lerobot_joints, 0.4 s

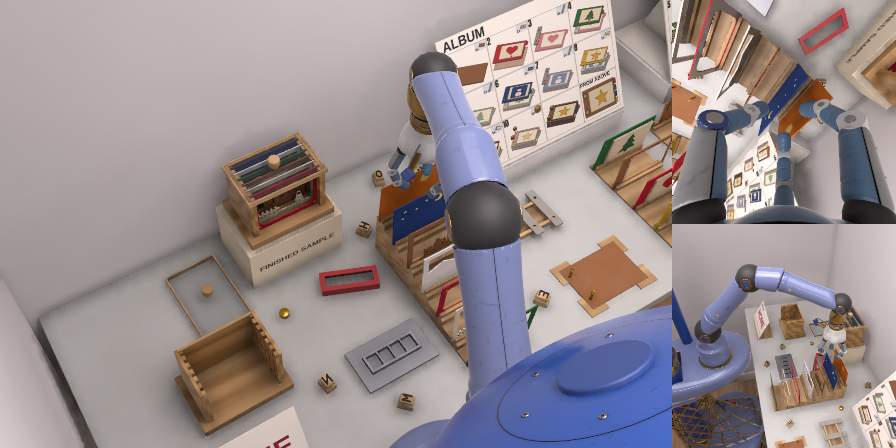R joints 24 32 -9 75 5 73 -32, 518 -261 246, 0 0 -100, 100 -2 0, 41, tips 0 -29 147, 25 14 146, -25 14 146. Torso joints 530. Base. Camera -142 461 1424, 47 -37 -80, -63 -78 0
{"j1.pos": 23.6, "j2.pos": 32.0, "j3.pos": -9.4, "j4.pos": 75.3, "j5.pos": 5.2, "j6.pos": 73.4, "j7.pos": -31.7, "grip.pos": 29, "thumb_x.pos": 0.0, "thumb_y.pos": -28.7, "thumb_z.pos": 146.5, "index_x.pos": 24.6, "index_y.pos": 14.5, "index_z.pos": 146.3, "middle_x.pos": -24.7, "middle_y.pos": 14.4, "middle_z.pos": 146.3, "t1.pos": 530.0, "forward.pos": 0.0, "left.pos": 0.0, "turn_left.pos": 0.0}

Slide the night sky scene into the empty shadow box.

{"j1.pos": 24.7, "j2.pos": 34.9, "j3.pos": -10.7, "j4.pos": 72.6, "j5.pos": 6.5, "j6.pos": 72.9, "j7.pos": -27.4, "grip.pos": 29, "thumb_x.pos": 0.0, "thumb_y.pos": -28.9, "thumb_z.pos": 146.6, "index_x.pos": 25.3, "index_y.pos": 14.1, "index_z.pos": 146.8, "middle_x.pos": -25.2, "middle_y.pos": 14.1, "middle_z.pos": 146.8, "t1.pos": 530.0, "forward.pos": 0.0, "left.pos": 0.0, "turn_left.pos": 0.0}
